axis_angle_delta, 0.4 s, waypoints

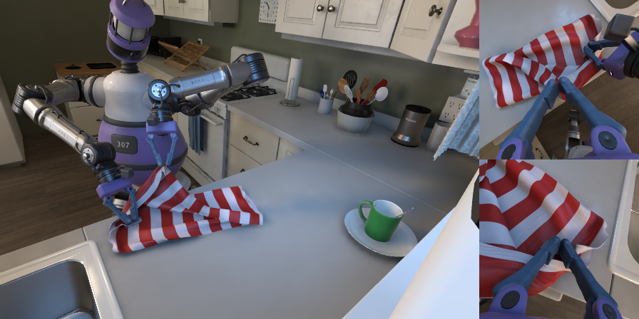R 568 238 933, 39 57 -72, 83 -56 0, 0. L 444 296 1059, 47 20 -86, 39 -92 0, 2. Camera 1100 587 1471, -87 -9 -49, -14 99 7

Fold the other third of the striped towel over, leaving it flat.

right position: 0.1 -3.0 -0.1; rotation: -0.77 0.55 0.32 0.2; gripper: 0.0
left position: 0.0 0.0 0.0; gripper: 0.4
